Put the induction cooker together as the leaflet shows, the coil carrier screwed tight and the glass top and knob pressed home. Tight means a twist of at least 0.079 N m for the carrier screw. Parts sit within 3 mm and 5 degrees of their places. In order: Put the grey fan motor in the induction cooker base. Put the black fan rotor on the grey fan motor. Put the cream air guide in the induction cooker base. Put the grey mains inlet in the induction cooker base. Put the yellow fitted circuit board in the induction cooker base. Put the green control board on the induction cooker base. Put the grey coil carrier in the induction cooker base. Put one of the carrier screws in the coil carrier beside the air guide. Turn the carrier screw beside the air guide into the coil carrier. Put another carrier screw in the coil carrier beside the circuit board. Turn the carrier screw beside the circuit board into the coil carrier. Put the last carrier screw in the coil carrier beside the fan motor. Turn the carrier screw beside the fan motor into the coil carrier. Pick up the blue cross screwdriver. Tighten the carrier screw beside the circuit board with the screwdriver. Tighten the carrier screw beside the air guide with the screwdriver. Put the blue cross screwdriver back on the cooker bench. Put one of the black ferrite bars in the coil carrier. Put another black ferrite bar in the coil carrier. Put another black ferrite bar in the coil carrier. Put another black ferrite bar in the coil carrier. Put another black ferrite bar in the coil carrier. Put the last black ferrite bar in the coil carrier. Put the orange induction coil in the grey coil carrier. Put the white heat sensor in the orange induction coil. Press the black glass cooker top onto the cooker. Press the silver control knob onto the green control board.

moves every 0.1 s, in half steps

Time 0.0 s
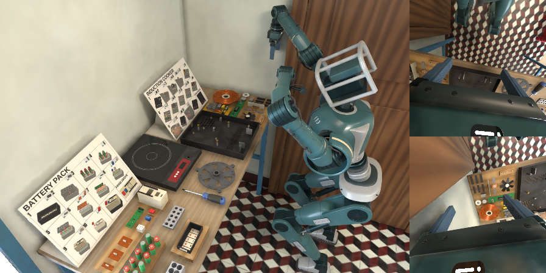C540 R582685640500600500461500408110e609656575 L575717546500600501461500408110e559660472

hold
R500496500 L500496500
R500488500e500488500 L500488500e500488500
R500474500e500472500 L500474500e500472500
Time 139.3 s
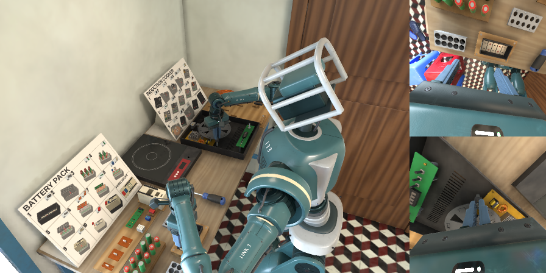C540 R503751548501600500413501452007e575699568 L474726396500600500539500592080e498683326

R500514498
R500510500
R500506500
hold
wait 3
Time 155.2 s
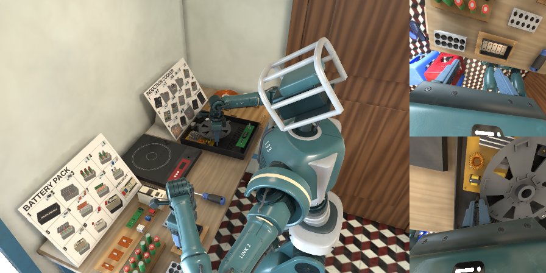C540 R503754548500600500509500600008e576705566 L474726396500600500539500592080e498683326

R502496500500612498500
R502496498500610498500e498504498
R500496498500612500500
R500496498500612500500
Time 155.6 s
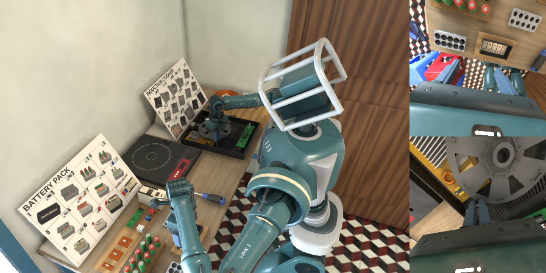C540 R503754548500600500580500560008e576707565 L474726396500600500539500592080e498683326

R500496498500610498500
R500496498500610498500
R502496498500610500500
R502498498500612500500
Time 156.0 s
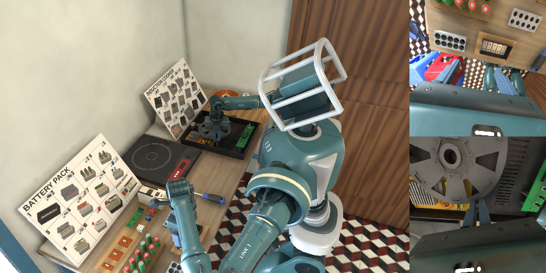C540 R503754548500600500598500481008e576710564 L474726396500600500539500592080e498683326

R500496498500612500500
R500496500500610498500
R500496500500602498514
R502498500500566500505
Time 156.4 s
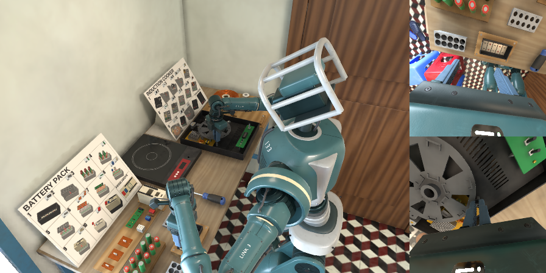C540 R503754548500600499557499418012e575713562 L474726396500600500539500592080e498683326

R502498500500516500500
R502500500500458498500
R500500500500412500500
R500500500500392500500
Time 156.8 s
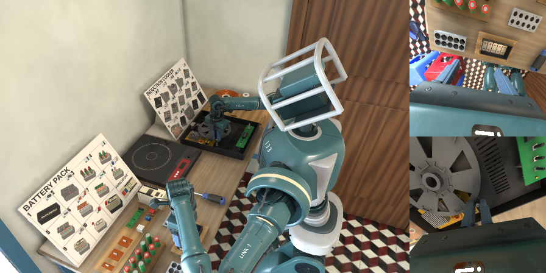C540 R503754548500600499585500447013e575712563 L474726396500600500539500592080e498683326

R500502500500390500500
R500500502498390500500
R500500502498390500500
R500500500500390500500
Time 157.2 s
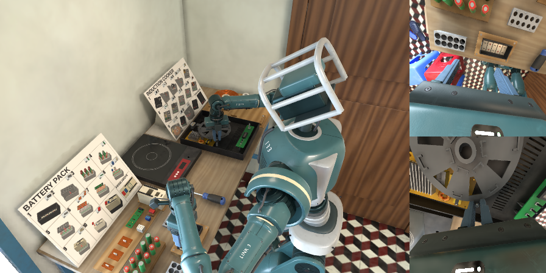C540 R503754548500600499596500527013e576709565 L474726396500600500539500592080e498683326

R500500500500390500500
R500500500500388500500
R500500500500388502500
R500500500498390500500
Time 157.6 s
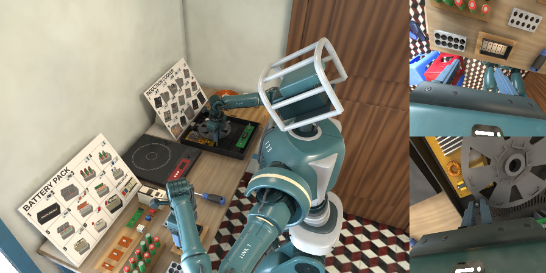C540 R503754548500600499544500590013e576706566 L474726396500600500539500592080e498683326

R500498500498390500500
R500500500500390500500
R500500500500390502500
R500500500500390500500
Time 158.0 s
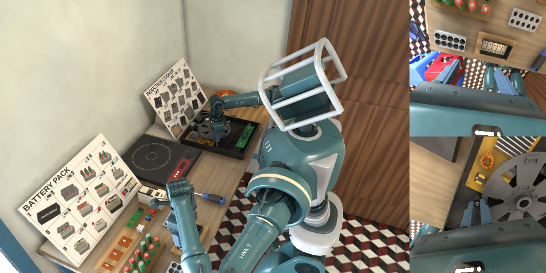C540 R503754548500600499463501593013e576704567 L474726396500600500539500592080e498683326

R500500500500390500500
R500500500498390500500
R500500500498390500500
R500500500500390500500
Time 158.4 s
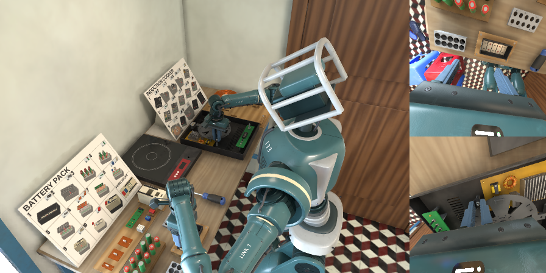C540 R503754548501600499406501535013e576702567 L474726396500600500539500592080e498683326

R500500500500390500500
R500500500498390500500
R500498500498390500500
R500500500500388502500
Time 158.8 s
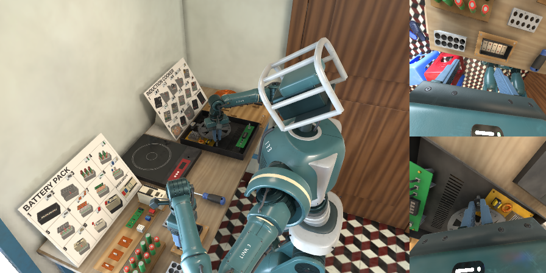C540 R503754548501600499411500454013e575700568 L474726396500600500539500592080e498683326

R500500500500388502500
R500500502500390500500
R500500500500390500500
R500500500500390500500
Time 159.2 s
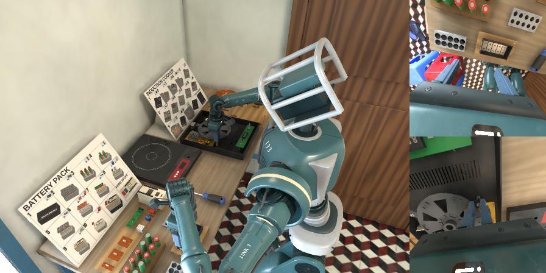C540 R503754548500600499475499403013e576698568 L474726396500600500539500592080e498683326

R500500500500398500487
R500500500500436500500
R500500500500476500500
R500500502
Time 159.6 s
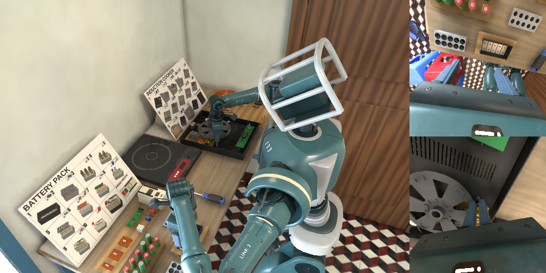C540 R503754547500600499514499401008e575697568 L474726396500600500539500592080e498683326

hold
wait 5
R500500502500548500500
R500500502502594500500
R500500502502610498500
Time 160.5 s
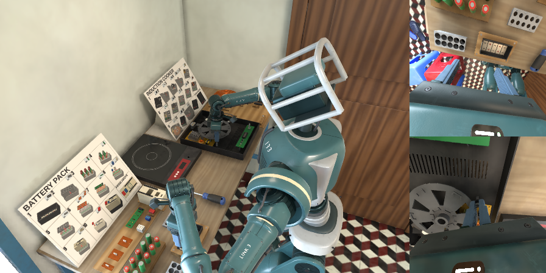C540 R503754547500600499481499402008e575698568 L474726396500600500539500592080e498683326

R500500502500612500500
R500500502502614500500
R501500504502614500500
R501500504500612500500
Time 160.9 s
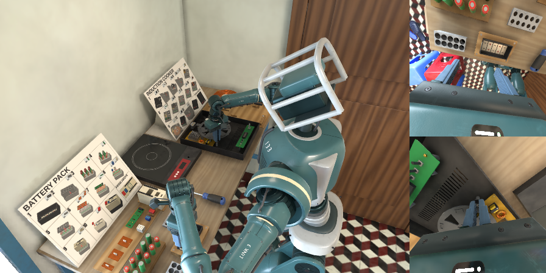C540 R503754547500600499414500448008e575700568 L474726396500600500539500592080e498683326

R501500504500612500500
R501498504502612500500
R503498504502614498500
R502498502502614498500
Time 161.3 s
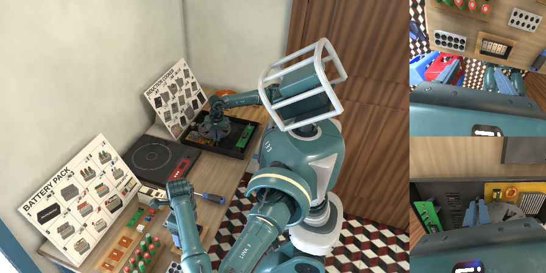C540 R503754547500600499404501529008e576702567 L474726396500600500539500592080e498683326

R500498502502612500500
R500498502502612500500
R500498502500612500500
R502498500500610500500
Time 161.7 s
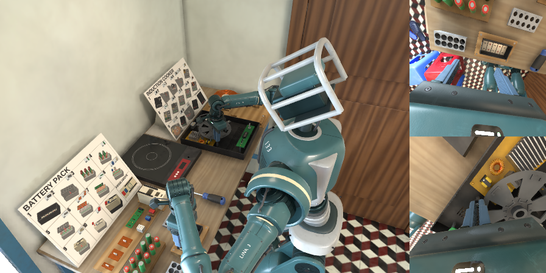C540 R503754548500600499459501591008e576704566 L474726396500600500539500592080e498683326

R502498500502610500500
R502498500502610500500e498504498
R502498498500610498500
R502498498500610498500
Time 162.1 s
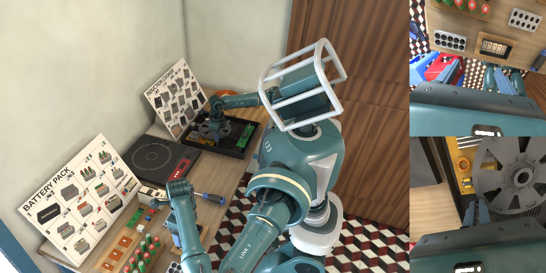C540 R503754548501600499540500592008e576706566 L474726396500600500539500592080e498683326

R500498498500610500500
R500498498500610500500
R499498496500610500500
R499498496500610500500
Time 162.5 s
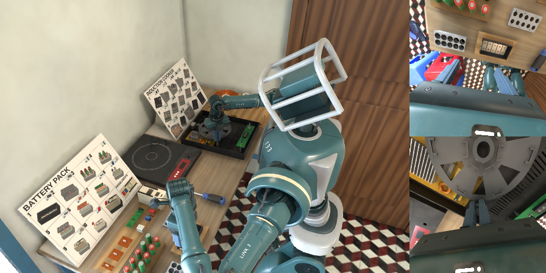C540 R503754548500600500595500532008e576708565 L474726396500600500539500592080e498683326

R499498496500610500500
R499498496500610500500
R497498496500610500500
R497498496500610500500
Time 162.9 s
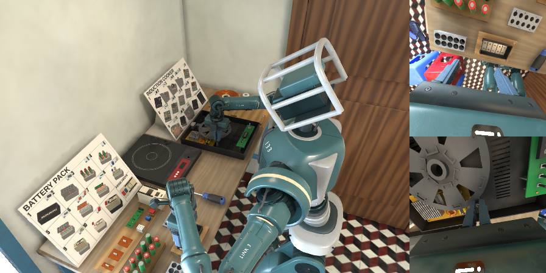C540 R503754548501600500587499451008e576711563 L474726396500600500539500592080e498683326

R497498496500602500515
R498498498500564500505
R498498498498516500500
R500500500498458500500
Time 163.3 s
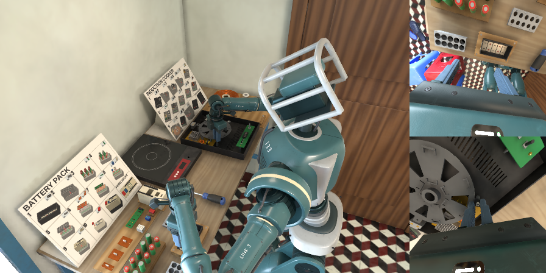C540 R503754547501600499555499417013e575714562 L474726396500600500539500592080e498683326

R500500502500412502500
R500500500500392502500
R500500500500388500500
R500500500500390500500
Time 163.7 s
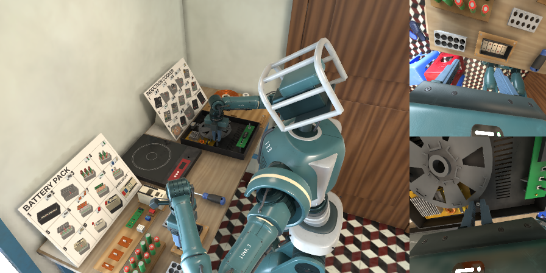C540 R503754548500600499597500475013e575710564 L474726396500600500539500592080e498683326

R500500500500390500500
R500500500500390500500
R500500500498390500500
R500500500498390500500
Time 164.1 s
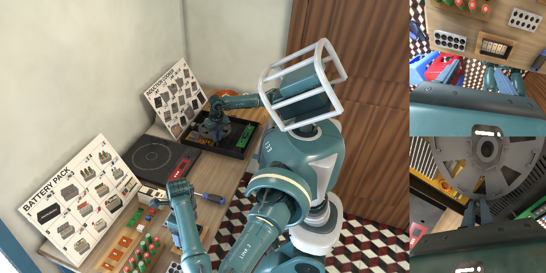C540 R503754548501600499583500555013e576707565 L474726396500600500539500592080e498683326

R500500500500390500500
R500500500500388500500
R500500500500388500500
R500500500498390502500
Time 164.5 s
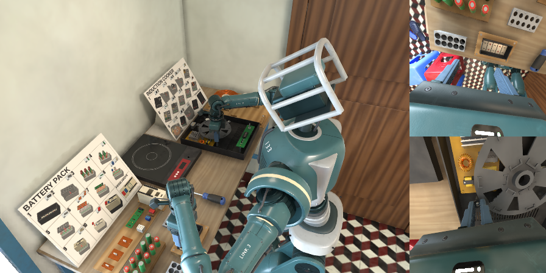C540 R503754548501600500514500599013e575705566 L474726396500600500539500592080e498683326

R500498500498390502500
R502500500500390500500
R500500500500390500500
R500500500500390500500
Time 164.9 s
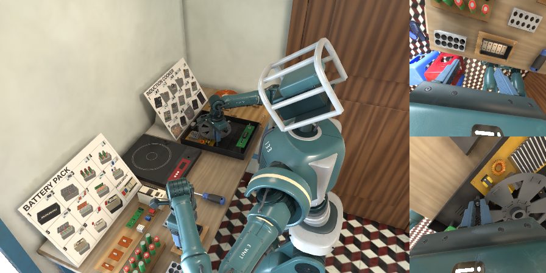C540 R503754548501600499436501577013e576703567 L474726396500600500539500592080e498683326

R500500500500390500500
R500500500500390500500
R500500500498390500500
R500500500498390500500
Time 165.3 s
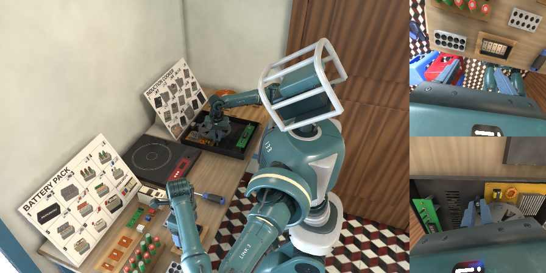C540 R503754548501600499400501504013e576701568 L474726396500600500539500592080e498683326

R500500500500390500500
R500500500500390500500
R500500500500390500500
R500500502500390500500
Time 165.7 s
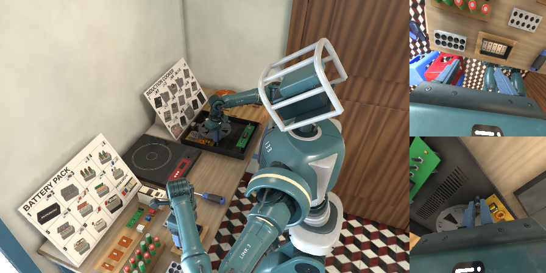C540 R503754548501600499430500429013e575699568 L474726396500600500539500592080e498683326

R500500500500390500500
R500500500498390500500
R500500500498396500487
R500500500500436500500
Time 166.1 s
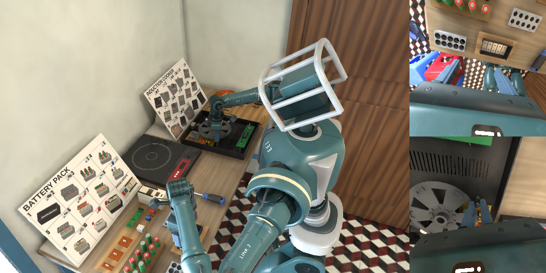C540 R503754548501600499504499400012e575698568 L474726396500600500539500592080e498683326

R500498500500478500500
R500500500500496500500
hold
hold
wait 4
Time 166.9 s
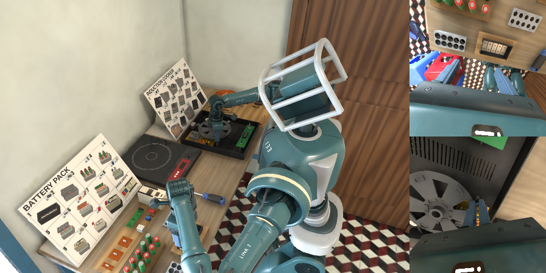C540 R503754548501600499514499401007e575698568 L474726396500600500539500592080e498683326

hold
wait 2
R500502500500544500500
R500502500502590500500
R500502500502606500500
